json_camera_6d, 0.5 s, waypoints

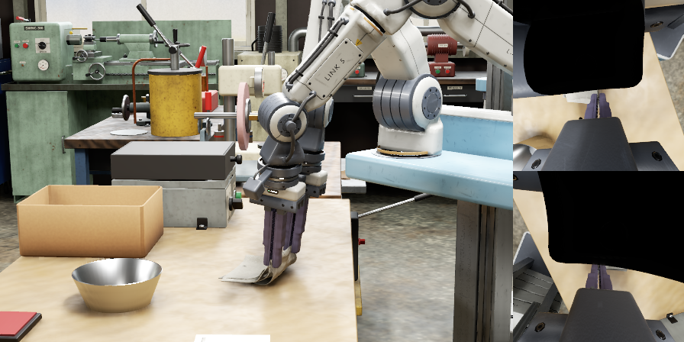R 62 128 1482, -12 96 24, -91 -20 37, 3. L 27 144 1401, -6 93 37, 91 20 -37, 3. Camera 451, -1 -98 -19
{"right": {"position": [0.062, 0.128, 1.482], "rotation": [-0.403, 0.178, -0.898, -0.908, -0.202, 0.367], "gripper": 0.003}, "left": {"position": [0.027, 0.144, 1.401], "rotation": [0.415, -0.311, 0.855, 0.908, 0.200, -0.368], "gripper": 0.003}}

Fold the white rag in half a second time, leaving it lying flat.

{"right": {"position": [0.090, 0.152, 1.476], "rotation": [-0.406, 0.174, -0.897, -0.907, -0.199, 0.372], "gripper": 0.000}, "left": {"position": [0.053, 0.168, 1.395], "rotation": [0.415, -0.310, 0.856, 0.908, 0.198, -0.369], "gripper": 0.001}}
